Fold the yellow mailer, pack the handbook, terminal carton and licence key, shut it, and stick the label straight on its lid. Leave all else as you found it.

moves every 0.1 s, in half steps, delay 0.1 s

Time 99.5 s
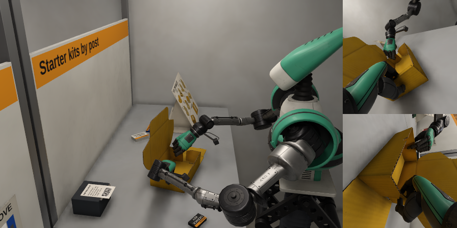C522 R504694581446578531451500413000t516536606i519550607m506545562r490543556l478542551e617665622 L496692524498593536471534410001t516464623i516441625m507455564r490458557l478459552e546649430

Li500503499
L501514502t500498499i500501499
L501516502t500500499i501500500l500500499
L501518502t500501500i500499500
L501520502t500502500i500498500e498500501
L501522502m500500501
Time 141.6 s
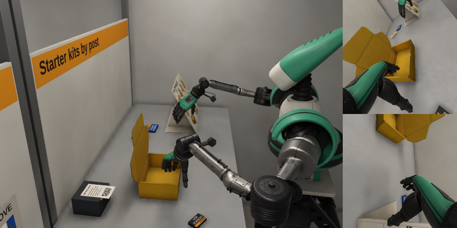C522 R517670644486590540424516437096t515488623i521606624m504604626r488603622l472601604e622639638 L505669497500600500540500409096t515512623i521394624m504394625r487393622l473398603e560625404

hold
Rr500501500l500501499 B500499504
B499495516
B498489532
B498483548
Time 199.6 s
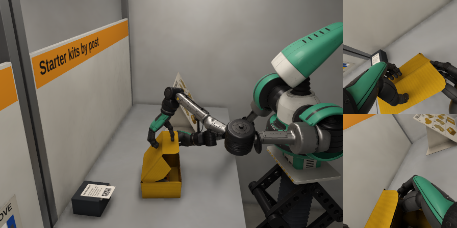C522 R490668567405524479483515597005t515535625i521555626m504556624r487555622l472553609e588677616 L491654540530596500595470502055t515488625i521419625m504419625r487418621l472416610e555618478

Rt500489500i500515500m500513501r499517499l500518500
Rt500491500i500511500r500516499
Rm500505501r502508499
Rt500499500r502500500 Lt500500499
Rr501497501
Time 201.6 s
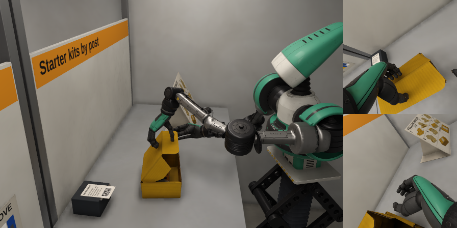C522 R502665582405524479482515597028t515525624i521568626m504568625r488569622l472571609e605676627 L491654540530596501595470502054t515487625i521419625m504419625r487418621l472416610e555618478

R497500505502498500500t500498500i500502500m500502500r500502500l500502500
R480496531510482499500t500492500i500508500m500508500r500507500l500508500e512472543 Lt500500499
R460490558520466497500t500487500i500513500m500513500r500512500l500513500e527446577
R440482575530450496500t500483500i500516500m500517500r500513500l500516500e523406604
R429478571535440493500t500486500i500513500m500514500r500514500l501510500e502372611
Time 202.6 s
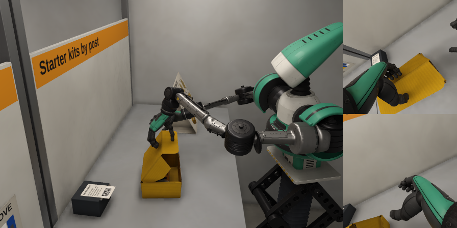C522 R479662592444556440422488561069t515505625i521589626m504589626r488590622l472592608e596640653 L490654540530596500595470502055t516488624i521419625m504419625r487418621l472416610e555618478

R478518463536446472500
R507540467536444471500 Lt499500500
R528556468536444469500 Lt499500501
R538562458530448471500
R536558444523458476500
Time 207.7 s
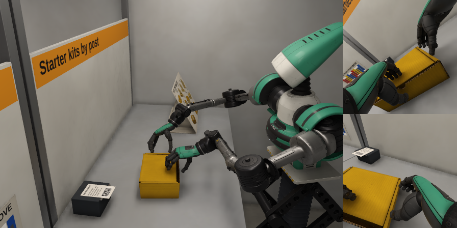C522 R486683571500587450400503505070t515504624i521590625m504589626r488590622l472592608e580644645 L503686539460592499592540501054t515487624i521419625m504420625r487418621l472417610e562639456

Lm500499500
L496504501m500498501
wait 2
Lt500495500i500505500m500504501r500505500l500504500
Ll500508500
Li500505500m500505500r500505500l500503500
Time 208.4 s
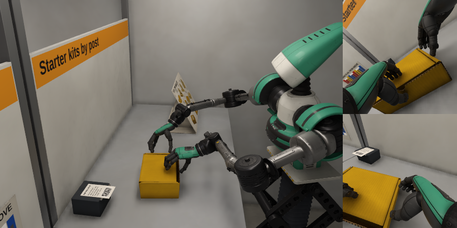C522 R486683571500587450400503505070t515504624i521590625m504589626r488590622l472592608e580643645 L502686539459591500591541501050t515485625i521421626m504420625r487421622l472419610e562640456

Lt500501500i500506500m500505500r500505500l500503500
Ri499498500 Ll500502499
Lm500505500
Lm500506500
hold
Ri500498500 L500506500t501491499i500507499m500503499r500503500l500503500
Lt502476496i499514497m500507498
Lt503462489i499521494m501511497
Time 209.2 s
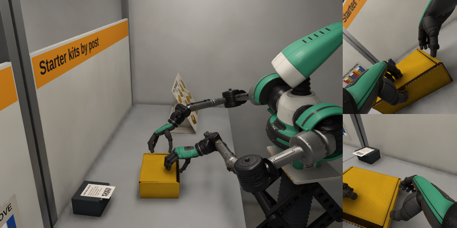C522 R486683571500587450400503505070t515504624i521589625m504589626r488590622l472592608e580643645 L501685539458591500591542501047t515485624i521425626m504422626r487428622l472426609e562639456

R502502500 Lt504461487i499523493m501511497
R507504507500502500500 L501510506500502498500t503469490i500522495m500510498r500502500l500502500
R511506517500504500500 L504512516t502486496i500512498m500504500r500503500l500503501
R514506528500506500500 L510514527499506496500t501498500i500508499m500500501r500506500l500506500
R519502536500506500500 L513514534499508496500t500506502i500505499m500497501
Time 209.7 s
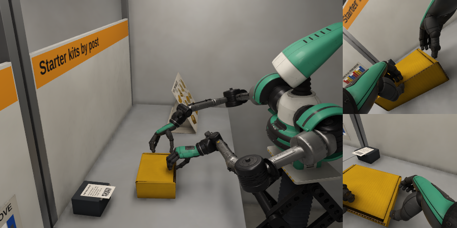C522 R489683573499587450400503507069t515504624i521588625m504589626r488590622l472592608e583642647 L503685541458591500591542501009t515459619i520434624m504435623r487432621l472430609e562640458

R522500539500506500500i500501500 L518514538497510496500t500511503i501504499m500497501
R524498537500506498500 L520514540497510496500t500511503i501498500m500496501r500492500l500492500
R523498535500506498500i500502500 L520514538499508496500t499513503i501497501m500496502r500493500l500493500e495502521
R521500533500506500500i500501500 L517512532499508496500t499511502i501495501m500495502r500493500l501493500
R511500521 L511512523m500497502
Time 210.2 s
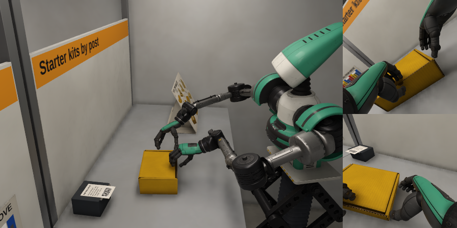C522 R495683582497587450401503513070t515504624i521589625m504589626r488590622l472592608e591635653 L506685549458591503591542495030t515473623i520428625m504428624r487429622l472427609e561640462

R503500510 Li501499500
hold
R498502500
Li500502499m501502501
Lm501503501
Lm501504501
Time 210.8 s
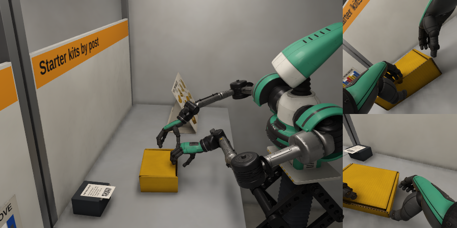C522 R496684584496587450401503513070t515504624i521589625m504589626r488590622l472592608e592634654 L508686550458591503591542493038t515479624i521427625m503425625r487427622l473425609e561641463

R496502503 Li500502500
Lm501505501
R496502503 Li500500501
hold
Lm502506500
hold
R499486504t500505500i500495500m500495500r500496500l500495501 L502494502t500496500i500505499m501508499r500505500l500505500
R498458512 L506464499m500507499
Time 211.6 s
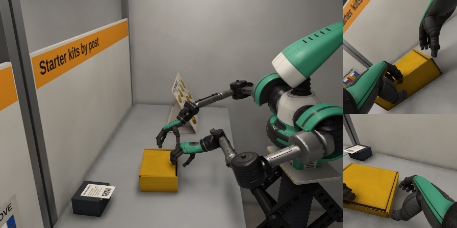C522 R495683584496587450401503513068t516505624i521588625m504589626r488589622l472590609e592633654 L508685550459591503591541493036t515478624i521429626m504427626r487428622l473426609e561640463

R492440517501490506500t499505500i500495500m500495500r500496500l500495500 L487442478502502500500t500496500i500504500
R488440514504470516500t499505500i500495500m500495500r500496500l500495500 L453438442501502506500t501493498i499504499e504462443
R481456507508454525500t500505500i500495500m500495500r500495500l500495500 L422456410501502510500t502482496i499510498m500504499e513462423
R476472499510444529500t500504500i500495500m500495500r500495500l500495500 L404472395502504512500t500499500i500501500m500501500e523470420
R473486498511440531500t500504500i500495500m500495500r500495500l500495500 L395484392502504512500t500494499i500503499m500503499e528480427
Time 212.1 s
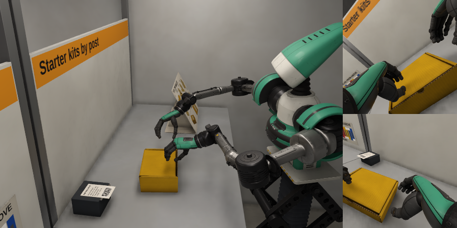C522 R492671587497588453402489486052t515513624i521580625m504580626r488582622l473581609e592630655 L495674535454589504588546491013t516464622i521438624m504435624r487432622l473430609e563633449

R473490498511438533500t500504500i500495500m500494500r500495500l500495500 L393484392502504514500t499510503i500494502m500498501e529484437
R474490500511438535500t500504500i500495500m500494500r500495500l500495500 L397484392502504514500i500496501e527488448
R475490498511438533500t500504500i500495500m500494500r500495500l500495500 L397484392502504514500e522490458
R477492497511438533500t500504500i500495500m500494500r500494500l500495500 L397486392502502514500t500503500e516492471
R475492496511438533500t500504500i500495500m500494500r500494500l500495500 L397486392502502514500e510494484
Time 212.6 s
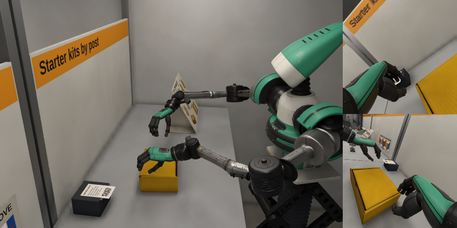C522 R485668587495591459430468436038t515519624i521572625m504571626r488574622l473573609e583640648 L468669509445583507582556489026t515473625i521433625m504433625r487432622l473430609e568629437

R475492498511438533500t500504500i500495500m500494500r500494500l500495500 L409488404502502512500e505498493
R475490498511438533500t500504500i500495500m500494500r500494500l500495500 L431492425501502510500e500502500
R479492497510444529500t500504500i500495500m500494500r500494500l500495500 L457496456501502508500
R486492498507456523500t500505500i500495500m500494500r500494500l500495500 L481496481
R492494499506472515500t500505500i500495500m500494500r500494500l500495500 L495498497
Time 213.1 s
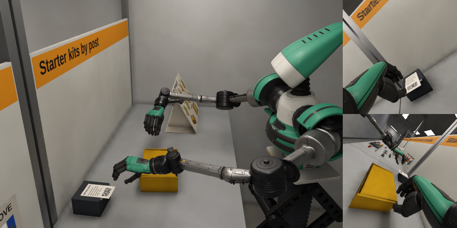C522 R479666586490592463479462410023t515525624i521564625m504562626r488564622l472566609e568643635 L452667492439579509578561488026t515474624i521433625m504433625r487432622l473430609e569629436

R496498501503488508500t500505500i500495500m500494500r500494500l500495500
Rt500505500i500495500m500494500r500494500l500495500
R500500500500500500500t500505500i500495500m500494500r500494499l500495500
Rt500505500i500494500m500494499r500494499l500495500
Rt500505500i500494500r500494500l500495500
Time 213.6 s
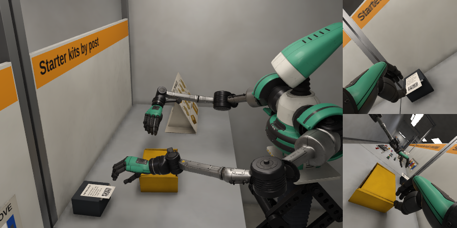C522 R479666587489592463485462409007t515532624i521556626m504552626r488555621l472558609e566643633 L452667492439579509578562489026t515474624i521433625m504433625r487432622l473430609e569629437

Rt500505500i500494500r500496500l500495500
Rt500505500 L500504502500500502500
Rt500506500 L500524502502500516500
Rt500506500 L502548502504502530500
Rt500503499i500499499 L502564500505502536500
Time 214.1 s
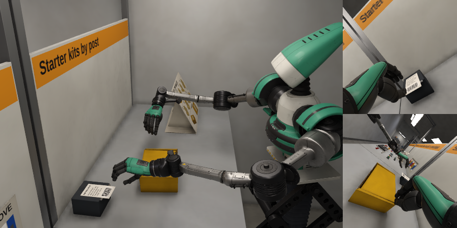C522 R479666587489592463485462409000t515539625i521551626m504550625r488551621l472553609e566643633 L452671493432572510571569489027t515474624i521433625m504433625r487432622l473430609e571638437

Rt500506498i500496499m500499500 L494562501505500536500
Rt501511496i500493497m501497499 L488562500507498533500e516586556
Rt502519492i499489495m501495497 L480554505506500527500e497550561
Rt502519492i499489495 L465532509502502516500
Rm500496498 L455516511
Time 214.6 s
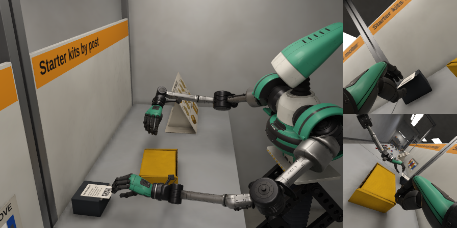C522 R479666587489592464485462409000t515544623i522551625m504549624r488551621l472553609e566643633 L446684493417554513553584492027t515474624i521433625m504433625r487432622l473430609e573655450

L452504507500500502500
L464500505
hold
hold
hold
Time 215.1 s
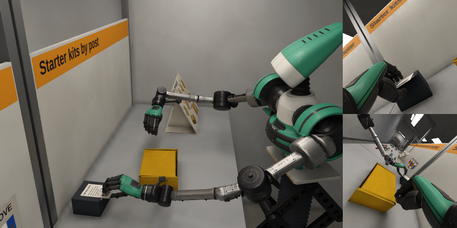C522 R478666587489592464485462409000t515544623i522551625m504549624r488551621l472553609e566643633 L439684495416553513552585492027t515474624i521433625m504433625r487432622l473430609e567652460

hold
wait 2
L500498500t500495500i500505500m500505500r500505500l500504500
hold
Li500505500m500505500r500505500l500505500
L500500500t500496500i500506500m500505500r500505500l500504500
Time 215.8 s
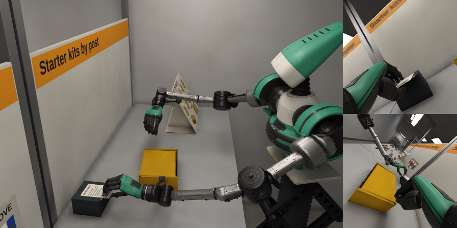C522 R479666587489592464485462409000t515544623i522551625m504549624r488551621l472553609e566643633 L439684495416553513552585492017t515469624i521437625m504438625r487437622l473434609e567652460

Li500505500m500505500r500505500l500504500
Lt500496500i500506500m500506500r500505500l500504500
Lt500496500i500506500m500506500r500505500l500504500
Lt500496500i500506500m500506500r500505500l500504500
Lt500496500i500506499m500505499r500505500l500504500
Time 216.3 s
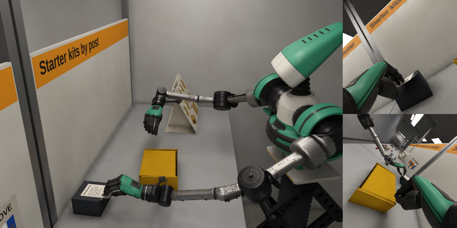C522 R479666587489592464485462409000t515544623i522551625m504549624r488551621l472553609e566643633 L439684495416553513552585492005t515465624i521446626m504446626r487445622l473441609e567652460

Lt500495500i500502499m500501499r500504500l500504500
Lt500498499i500503499m500502499r500504500l500505500
L502492500t501490496i500507497m500504498r500506500l500508500
R500500500 L504476499t502482493i499512496m501507497r501505499
L508456499t503478491i499514494m501508496
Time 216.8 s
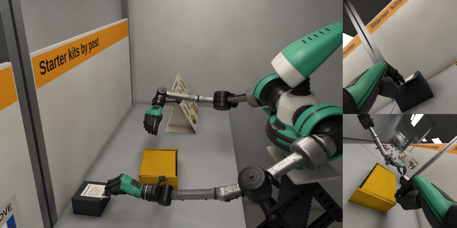C522 R478666587489592463485462409000t515544623i522551625m504549624r488551621l472553609e566643633 L439682495416553513552585492000t515462624i521449625m504448625r487450623l472450609e567652458

L514434498r501506497
L514420498i498512495m500506498r501504498
L512416498t502482493m500506497
L508422499e502472461
L508434499e499468468
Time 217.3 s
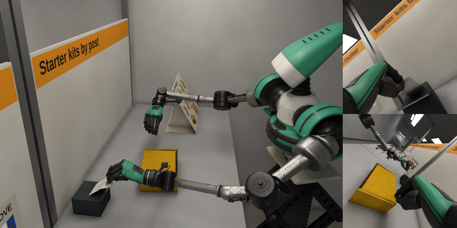C522 R479666586489592463485462409000t515544623i522551625m504549624r488551621l472553609e566643633 L442664494416553513552585492000t515459623i520449625m504449625r488455620l472451609e570650448

L506456499
L504478499
hold
hold
hold
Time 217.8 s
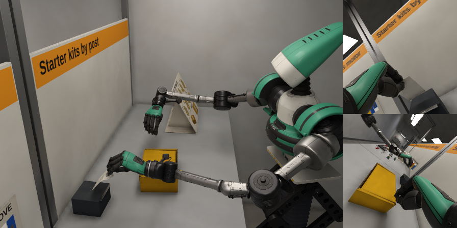C522 R479666587489592463485462409000t515544623i522551625m504549624r488551621l472553609e566642633 L443658494416553513552585492000t515459623i520449625m504449625r488455620l472451609e570647445

R501510492 L518500524500498500500
R500516484 L537500547500496500500
R502514484 L552502569500496500500
R501504494 L555502575500494500500e503510506
L560502580500494500500t502484493i500514494r500499500
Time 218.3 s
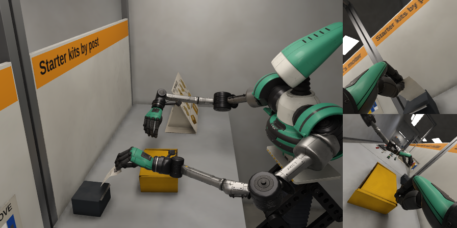C522 R479668584489592464485462409000t515544623i522551625m504549624r488551621l472553609e566644633 L452659506416553511552585494000t515459623i520449625m504449625r488455620l472451609e571649445

L560502580498494500500
L560504582500496500500
L560502582500496500500i497512495e494518531
L560502580500494500500
L560500580500494500500
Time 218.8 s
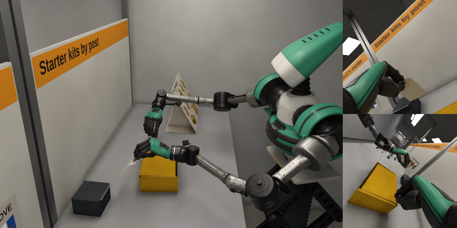C522 R479668584489592464485462409000t515544623i522551625m504549624r488551621l472553609e566644633 L467659526415553506553585496000t516460623i524450625m504448625r488454620l472451609e571653452

L560502580500494500500
R500500500 L560502580e495518551
L560502580500494500500e494516555
L558502578500494500500
L550502567
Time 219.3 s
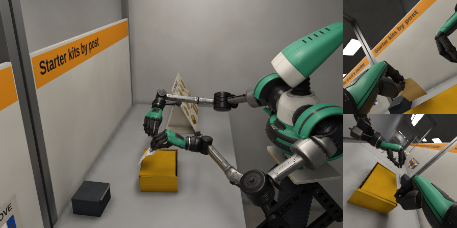C522 R479669584489592464485462409000t515544623i522551625m504549624r488551621l472553609e566644633 L483660546415553502553585499000t516460623i524450625m504448625r488454620l472451609e570659465

L538500551500496500500t502482493i496512494
L522500529
L510500511
hold
hold
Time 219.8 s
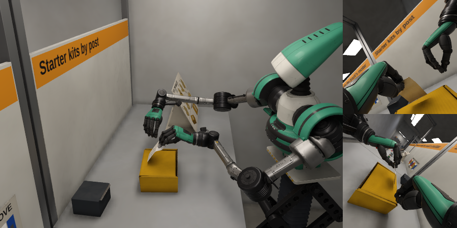C522 R478668584489592463485462409000t515544623i522551625m504549624r488551621l472553609e566644633 L488660553415553500553585500000t514459623i520449625m504448625r488454620l472451609e570661471

hold
hold
hold
R502498500 Lt504483493
hold
R502498500
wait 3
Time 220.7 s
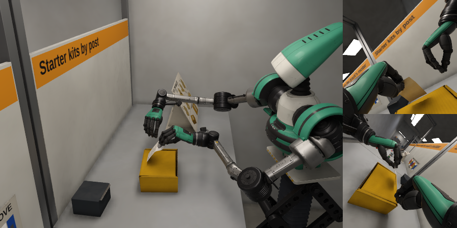C522 R479668584489592463485462409000t515544623i522551625m504549624r488551621l472553609e566644633 L488660553415553501553585500000t514459623i520449625m504448625r488454620l472451609e570661471

R501500494 L500518502
R500502488 L501538506
R500504484 L509544505
R500506484 L516538502e508508499
R499506482 L520532499
R499506480 L520528499
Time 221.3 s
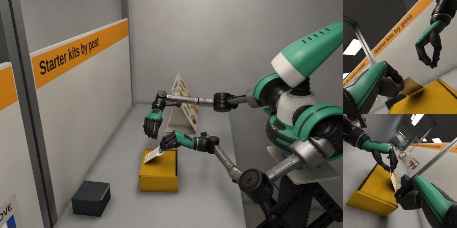C522 R479669581489592464485462409000t515544623i522551625m504549624r488551621l472553609e566645632 L490669553415553501553585500000t515459623i520449625m504448625r488454620l472451609e572663472

R499504482 L520530499
R500504484 L518532499
R500504488 L516536502
R501504490 L514532500
R499500494 L510522501
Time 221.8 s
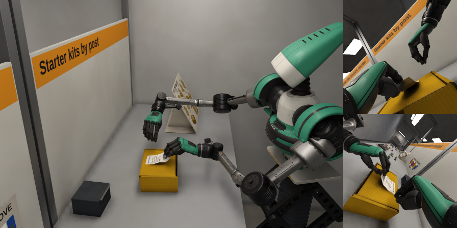C522 R478671577489592464485462409000t515544623i522551625m504549624r488551621l472553609e565646631 L494677553415553500553585500000t515459623i520449625m504448625r488454620l472451609e576666472

hold
hold
hold
R502502475500492500500
R503504449500486500500
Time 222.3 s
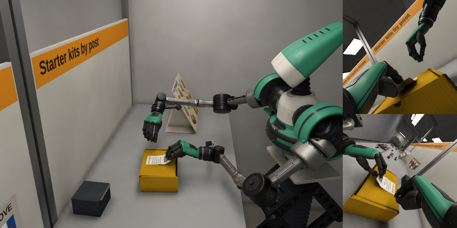C522 R478671576489592463485462409000t515544623i522551625m504549624r488551621l472553609e565646630 L495679553415553501553585500000t515459623i520449625m504448625r488453621l472451609e576667472

R504506429500480500500
R503506425500480500500
R503508423500478500500 Lt504484493m500506497r500503498
R504508427500480500500e469494452
R504518441500484500500e476496461
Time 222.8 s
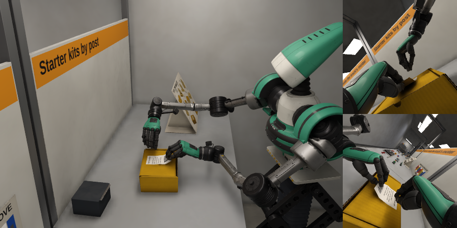C522 R479673558495592462501462408000t515544623i522551625m504549624r488551621l472553609e557646618 L495679553415553501553585500000t515459623i520450625m504449625r488453620l472451609e576667472

R502530459500490500500
R501538480500494500500 Lm501505498
R501538492
R502532500
R502524500
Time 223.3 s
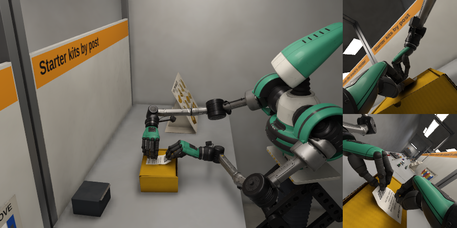C522 R480680551498592462508462408000t515544623i522551625m504549624r488551621l472553609e555648613 L495679553415553501553585500000t515460623i520450625m504449625r488453620l472451609e576667472

R502514502
R500512500
R492510499
R486510500
R480510499
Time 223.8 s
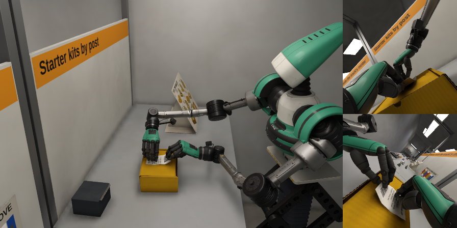C522 R479682551498592461508462408000t515547622i523552626m504549625r488551621l472553609e554647611 L495679553415553501553585500000t515460623i520450625m504449625r488453620l472451609e576667472

R480510499t502513494 Lt502483494r501503498
R478510501
R480510501i497484494m500495498r500496500l500496500
R484510502
R492510501 L498500500
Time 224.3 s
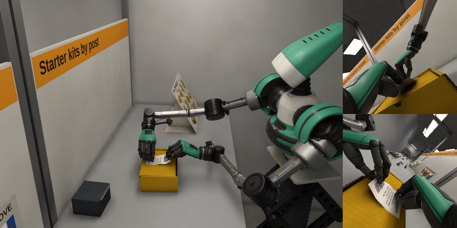C522 R474682551498592461508461408000t516547622i524552626m504548624r488549622l472551609e551644605 L495679553415553501553585500000t515460624i520450625m504449625r488454619l472451609e576667472

Rt501509496i496490495m501499499r500503500l501503500
Rt501508497i496491496
Rt502512495i496488495m501498499l500503500
L496500499499500492500
L494498499499500480500
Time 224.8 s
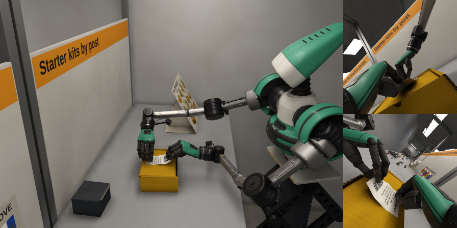C522 R474682551498592461508462408000t515548622i521554627m504548624r488551622l473553609e551644605 L495679553415553501553585500000t515460624i520450625m504449625r488454619l472451609e576667472

L490496499499500468500e490488499
L490496499501498464500
L488494500500498462500
L488496500500500462500
L488496498500500462500
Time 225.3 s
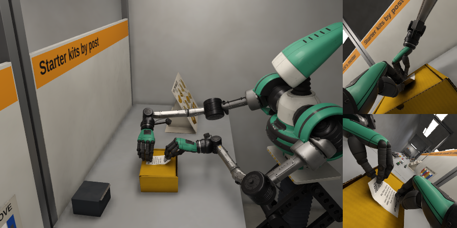C522 R474682551498592461508462408000t515548622i521554627m504548624r488551622l472553609e551643605 L494678553433575500575567500000t515460624i520450625m504449625r488453620l472451609e574664473

L488496498500500462500
L488498500501500464500e482480515
L490498499501500465500t502483492i500511495m500504498
L492500499500500474500
hold
